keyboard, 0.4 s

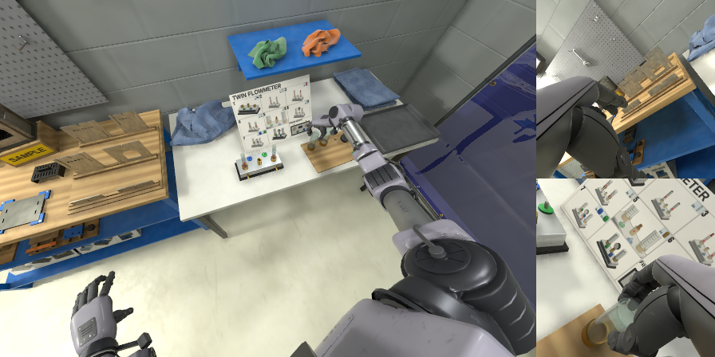R 238 703 618, 0 100 0, -76 0 66, 36, tips 15 22 124, 23 73 125, 5 73 125, -11 40 66, -27 38 59. L -422 598 -54, -35 88 33, 49 47 -73, 96, tips 15 12 123, 26 -105 124, 5 -106 125, -16 -106 122, -40 -102 103. Base. Head -39 62. Camera 1614, 0 88 47, 100 0 0

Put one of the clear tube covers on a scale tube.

R> x20 thumb 1 13 -4 index -1 -8 -2 middle 0 -8 -3 ring 0 0 -4 little 0 0 -3
